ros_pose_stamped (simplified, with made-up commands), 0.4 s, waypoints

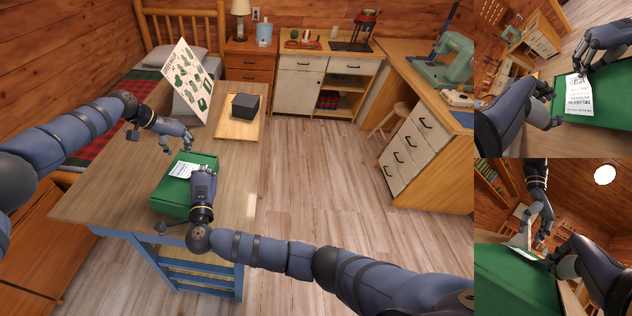R 587 6 96, 83 -8 -55, 53 -15 83, 0, tips 15 40 124, 22 50 125, 4 51 125, -13 47 122, -28 49 109. L 679 64 133, 7 0 -100, -6 100 0, 40, tips 15 -19 124, 21 -74 125, 4 -75 125, -12 -75 122, -28 -77 109. Base. Head -12 46. Camera 129 -17 633, 68 -15 -72, -22 -98 0
right_pose: {position: {x: 0.5869, y: 0.0057, z: 0.0957}, orientation: {x: 0.681, y: 0.556, z: 0.337, w: 0.337}}
right_gripper: {position: 0.0000}
right_thumb: {thumb_x: 0.0153, thumb_y: 0.0400, thumb_z: 0.1240}
right_index: {index_x: 0.0217, index_y: 0.0499, index_z: 0.1255}
right_middle: {middle_x: 0.0041, middle_y: 0.0510, middle_z: 0.1251}
right_ring: {ring_x: -0.0125, ring_y: 0.0473, ring_z: 0.1219}
right_little: {little_x: -0.0277, little_y: 0.0490, little_z: 0.1095}
left_pose: {position: {x: 0.6788, y: 0.0644, z: 0.1327}, orientation: {x: -0.030, y: 0.999, z: -0.001, w: 0.036}}
left_gripper: {position: 0.0402}
left_thumb: {thumb_x: 0.0150, thumb_y: -0.0191, thumb_z: 0.1244}
left_index: {index_x: 0.0209, index_y: -0.0741, index_z: 0.1255}
left_middle: {middle_x: 0.0040, middle_y: -0.0745, middle_z: 0.1254}
left_ring: {ring_x: -0.0124, ring_y: -0.0748, ring_z: 0.1216}
left_little: {little_x: -0.0276, little_y: -0.0767, little_z: 0.1092}
base: {forward: 0.0000, left: 0.0000, turn_left: 0.000}
head: {pan: -0.218, tilt: 0.803}

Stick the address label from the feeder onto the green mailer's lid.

right_pose: {position: {x: 0.5848, y: 0.0049, z: 0.0966}, orientation: {x: 0.681, y: 0.556, z: 0.337, w: 0.337}}
right_thumb: {thumb_x: 0.0170, thumb_y: 0.0564, thumb_z: 0.1176}
right_index: {index_x: 0.0202, index_y: 0.0407, index_z: 0.1217}
right_middle: {middle_x: 0.0039, middle_y: 0.0467, middle_z: 0.1230}
right_ring: {ring_x: -0.0125, ring_y: 0.0479, ring_z: 0.1219}
right_little: {little_x: -0.0276, little_y: 0.0493, little_z: 0.1092}
left_pose: {position: {x: 0.6785, y: 0.0643, z: 0.1328}, orientation: {x: -0.030, y: 0.999, z: -0.001, w: 0.036}}
left_gripper: {position: 0.0401}
left_thumb: {thumb_x: 0.0150, thumb_y: -0.0186, thumb_z: 0.1244}
left_index: {index_x: 0.0209, index_y: -0.0741, index_z: 0.1254}
left_middle: {middle_x: 0.0040, middle_y: -0.0746, middle_z: 0.1253}
left_ring: {ring_x: -0.0123, ring_y: -0.0748, ring_z: 0.1216}
left_little: {little_x: -0.0277, little_y: -0.0762, little_z: 0.1091}
